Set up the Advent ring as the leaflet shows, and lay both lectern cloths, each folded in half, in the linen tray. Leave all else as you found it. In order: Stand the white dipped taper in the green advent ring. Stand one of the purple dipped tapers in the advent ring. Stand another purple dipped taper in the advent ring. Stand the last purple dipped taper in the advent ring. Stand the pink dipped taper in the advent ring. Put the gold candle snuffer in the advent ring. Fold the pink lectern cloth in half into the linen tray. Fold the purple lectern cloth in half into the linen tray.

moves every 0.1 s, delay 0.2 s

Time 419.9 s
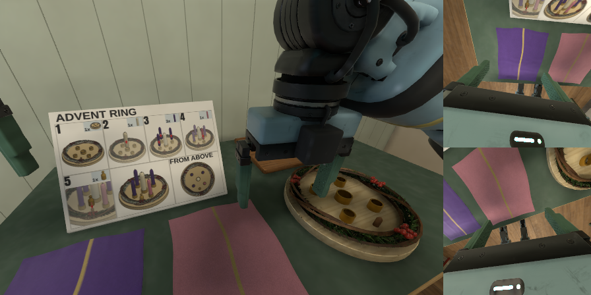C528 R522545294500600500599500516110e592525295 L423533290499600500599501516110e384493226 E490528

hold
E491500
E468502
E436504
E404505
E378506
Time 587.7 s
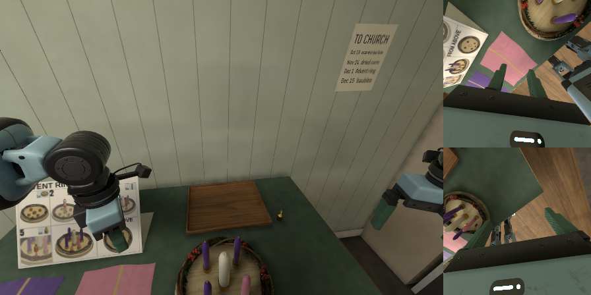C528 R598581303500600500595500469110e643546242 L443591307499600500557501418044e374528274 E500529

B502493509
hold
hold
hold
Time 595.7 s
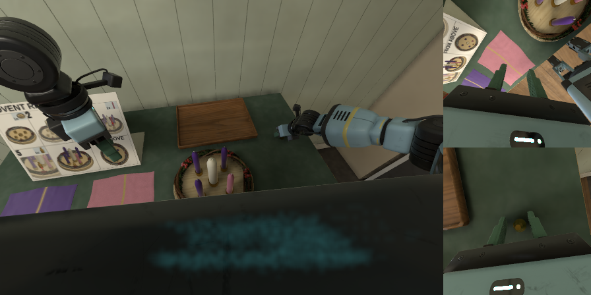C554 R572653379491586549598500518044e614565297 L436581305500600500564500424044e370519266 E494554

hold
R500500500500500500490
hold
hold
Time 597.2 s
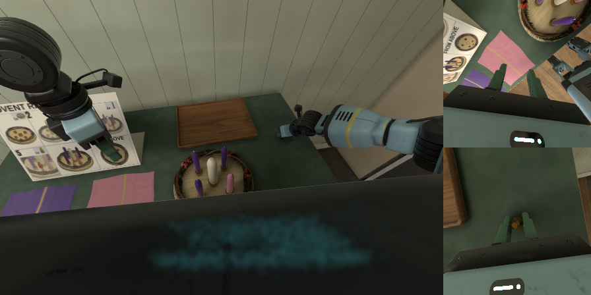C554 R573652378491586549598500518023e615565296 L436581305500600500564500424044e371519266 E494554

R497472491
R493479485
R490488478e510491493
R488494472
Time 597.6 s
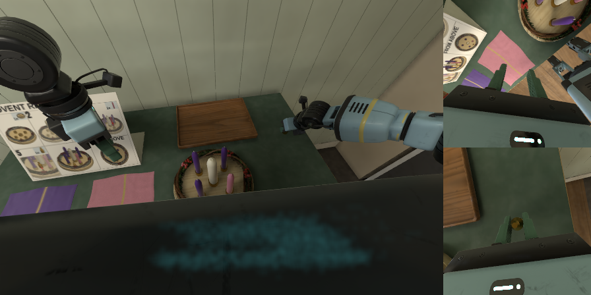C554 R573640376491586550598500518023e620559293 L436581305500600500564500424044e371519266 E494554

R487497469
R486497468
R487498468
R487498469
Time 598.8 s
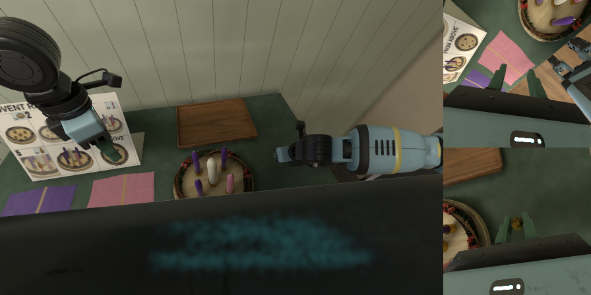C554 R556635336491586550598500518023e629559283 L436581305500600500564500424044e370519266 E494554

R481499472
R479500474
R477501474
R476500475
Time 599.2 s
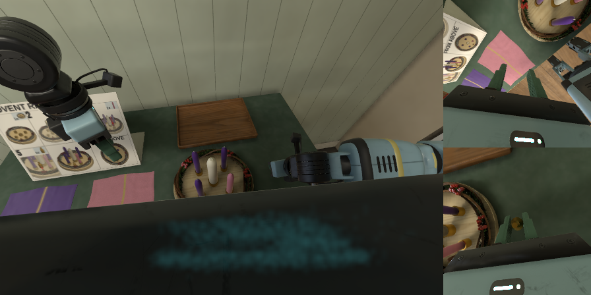C554 R548634323491586550598500518023e627562285 L436581306500600500564501424044e371519266 E494554

R477500475
R477500475
R476500475
R475500477
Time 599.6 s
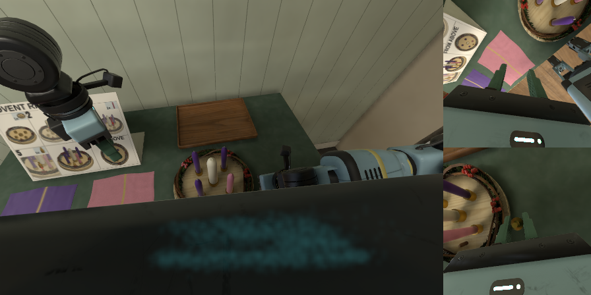C554 R538634312491586550598500518023e619569290 L436581306499600500564500424044e371519266 E494554

R472501482
R469501488
R468501492
R467501493e458506518
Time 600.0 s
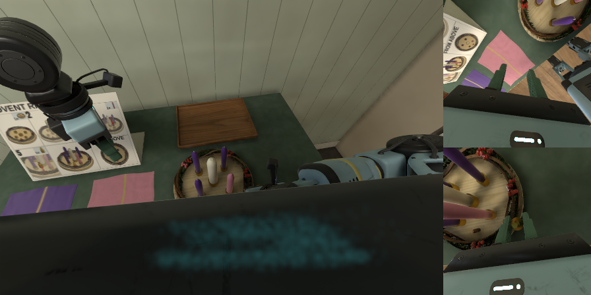C554 R526635302491586549598500518023e606578296 L436581306499600500564501424044e371519266 E494554

R466501493e453496522
R466501494e452491521
R465503494e452488517
R468506494e455487513
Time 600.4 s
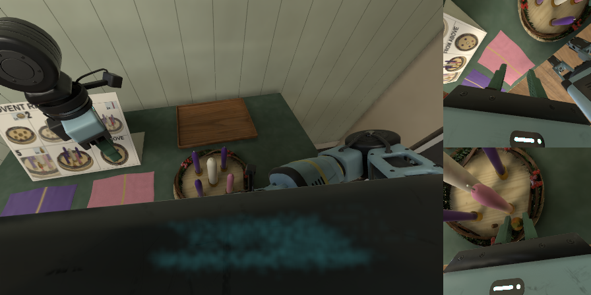C554 R512635299491586550598500518023e587581304 L436581305499600500564500424044e370519266 E494554

R475505495e464489509
R482504496499499500500e476496504
R491502498e489500501
R498500500500500500500e497500499
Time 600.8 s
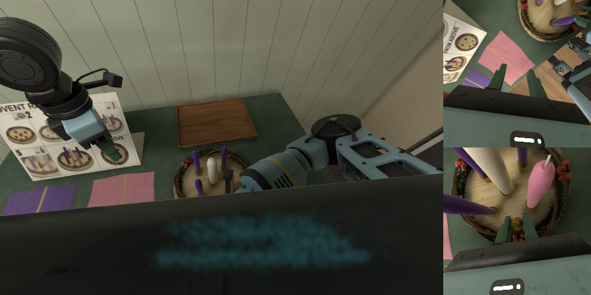C554 R498637296491586550598500518023e568577310 L436581305500600500564500424044e371519266 E494554

R500500500
hold
hold
hold
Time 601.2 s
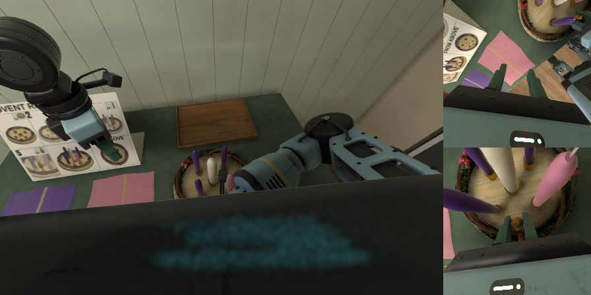C554 R496638296491587549598500518023e565576311 L436581305500600500564501424044e370519266 E494554

R500501500
R500503500
R500504500
R500504500
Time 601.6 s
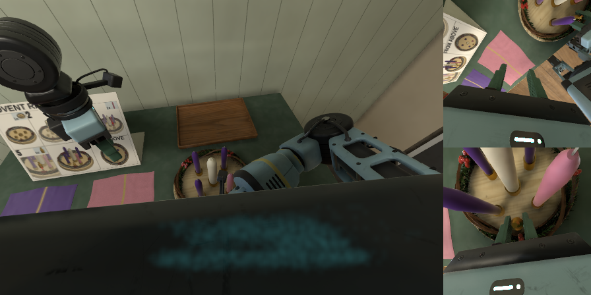C554 R496638296491587549598500518023e565577310 L436581305500600500564500424044e371519266 E494554

R501505500
R501505500
R500504500
R500504500
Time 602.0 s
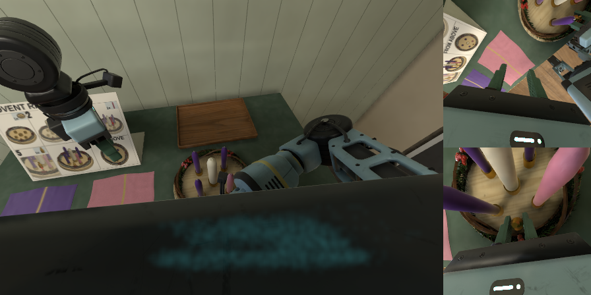C554 R496640296491587549598500518023e565577310 L436581305500600500564500424044e371519266 E494554

R500505500
R500505500
R500505500
R500504500
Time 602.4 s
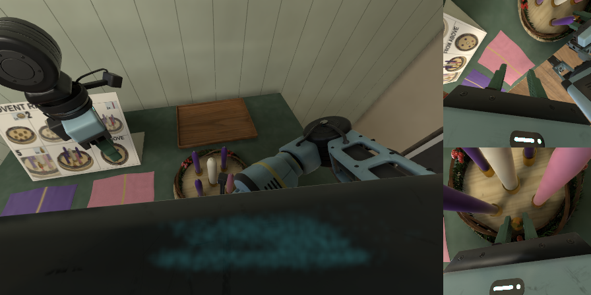C554 R496642296491587549598500518023e565578310 L436581305500600500564500424044e371519266 E494554

R500504499
R500505499
R500505500
R500504500
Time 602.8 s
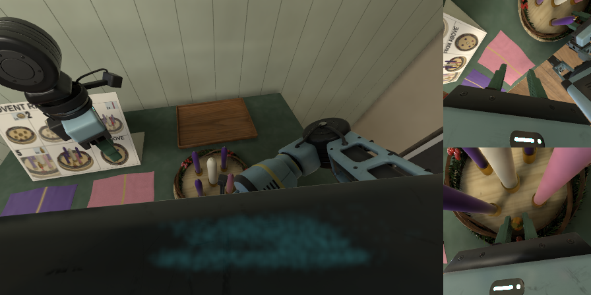C554 R496644296491586549598500518023e565579309 L436581305500600500564500424044e371519266 E494554

R500504500
R500505500
R499505500
R500504500
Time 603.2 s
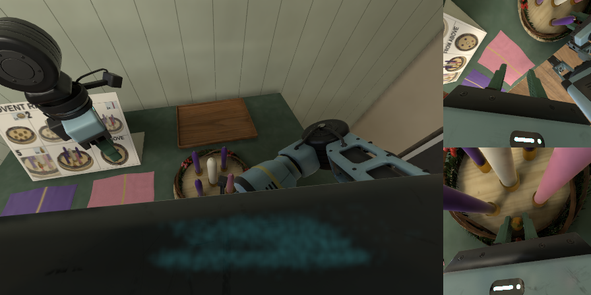C554 R496647296491587549598500518023e565580309 L436581305500600500564500424044e371519266 E494554

R500503499
R500500500
hold
hold
hold
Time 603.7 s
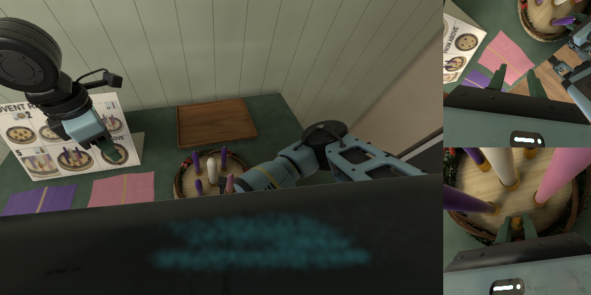C554 R496647296491586549598500518023e565581309 L436581305500600500564500424044e370519266 E494554

hold
hold
R500500500500500500519
R500500499
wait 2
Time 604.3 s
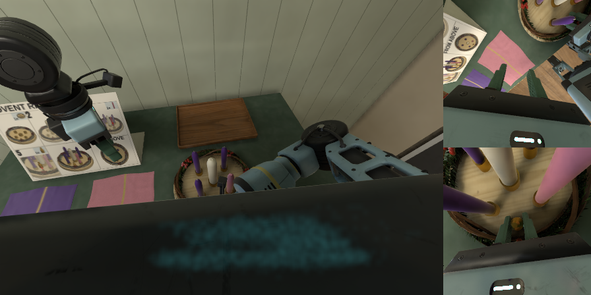C554 R496647296491587549598500518025e565581309 L436581305500600500564500424044e371519266 E494554

hold
hold
R501495498
R501490495
R501484492
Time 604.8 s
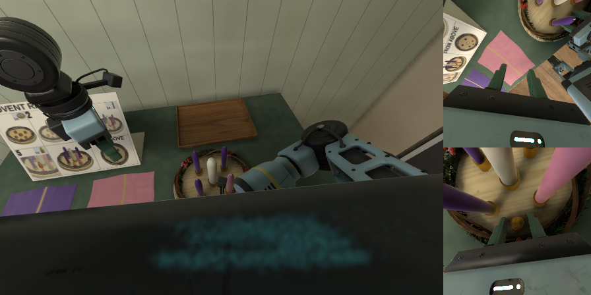C554 R496647296491587549598500518042e565581308 L436581305500600500564500424044e371519266 E494554

R501479491e493488506
R502477491e489479509
R502477491e487476509
R501477493e486474509
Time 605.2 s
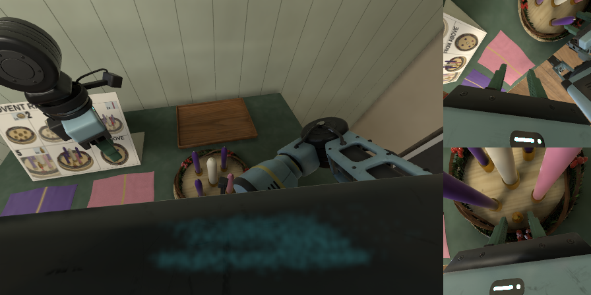C554 R496641293491587549598500518042e563578310 L436581305500600500564500424044e370519266 E494554

R501478495e487474508
R500481496e490478506
R500487498e493484504
R501493499e496491502
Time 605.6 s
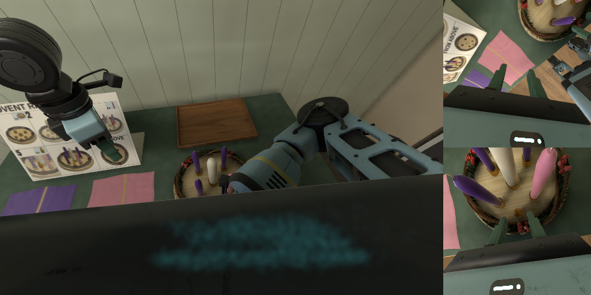C554 R497630289491587549598500518042e558567314 L436581305500600500564500424044e371519266 E494554

hold
R500500500
hold
hold
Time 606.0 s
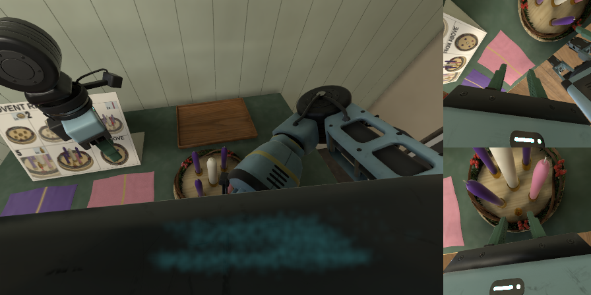C554 R497627289491587549598500518042e556562315 L436581305500600500564500424044e371519266 E494554

hold
B500501500
B499504501
B497507501
B495511502
B493516503
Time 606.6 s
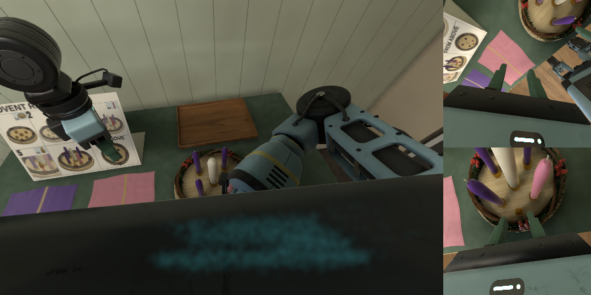C554 R497627289491587549598500518042e556562315 L436581305499600500565501424044e370519266 E494554

B492520503
B491523503
B490525504
B489528505
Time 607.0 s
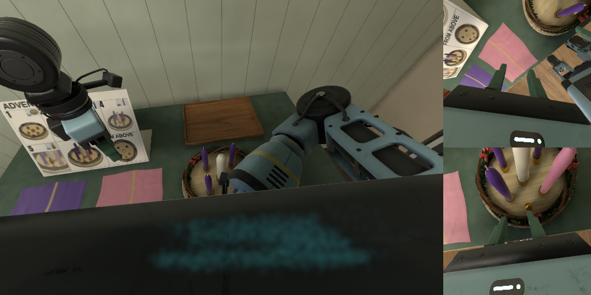C554 R497627289491587549598500518042e557562316 L436581305499600500565501424044e372519267 E494554

B488531506
B487533506
B486534506
B485536506
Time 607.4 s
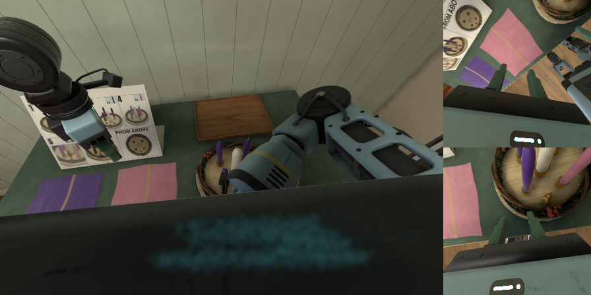C554 R497627289491587549598500518042e558562316 L436581305499600500565501424044e372519267 E494554

B485537506
B485537506
B485538506
B485537506
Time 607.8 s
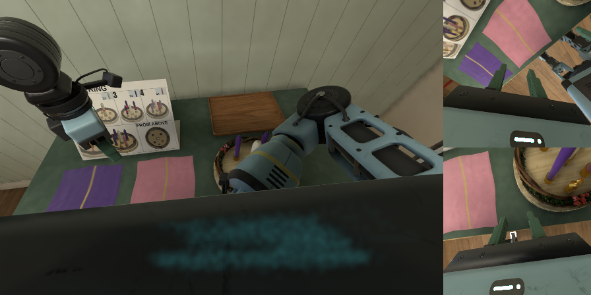C554 R497627289491587549598500518042e558562316 L436581305500600500564501424044e373519267 E494554

B486536506
B486535506
B487534506
B487532506
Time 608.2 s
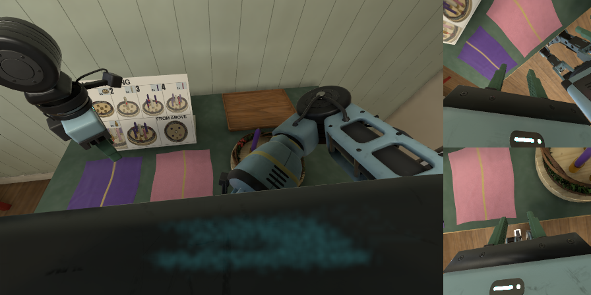C554 R497627289491587549598500518042e558562316 L436581305500600500564500424044e373519267 E494554

B488529505
B489526504
B491523504
B492520503
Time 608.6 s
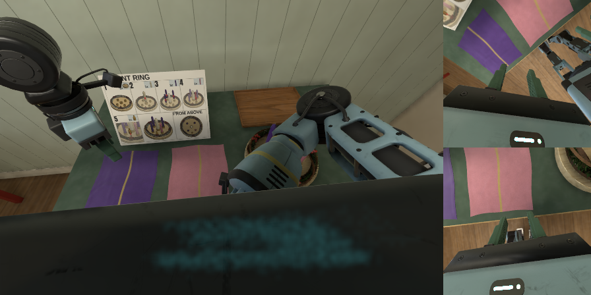C554 R497627289491587549598500518042e558562316 L436581305500600500564500424044e372519267 E494554

B494517503
B495513502
B496509502
B498505501
